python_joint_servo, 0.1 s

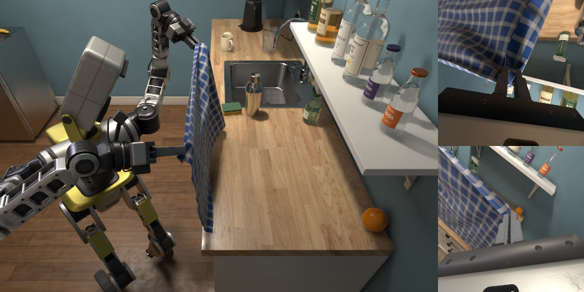R joints 117 30 -76 96 -72 38 -31, 443 84 1305, 35 90 -26, 76 -12 64, 2. L joints 87 134 -7 99 124 -108 9, 78 479 1316, 84 16 -52, -22 97 -7, 12. Torso joints 357. Camera 859 -202 1775, -52 52 -68, 71 71 0
right.servo_j([2.045, 0.516, -1.326, 1.676, -1.258, 0.670, -0.547])
right.gripper.move(0.002)
left.servo_j([1.519, 2.336, -0.122, 1.721, 2.172, -1.880, 0.154])
left.gripper.move(0.012)
torso.move(0.357)

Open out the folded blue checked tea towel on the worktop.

right.servo_j([2.060, 0.578, -1.312, 1.746, -1.250, 0.687, -0.519])
right.gripper.move(0.000)
left.servo_j([1.450, 2.381, -0.063, 1.678, 2.236, -1.944, 0.159])
left.gripper.move(0.006)
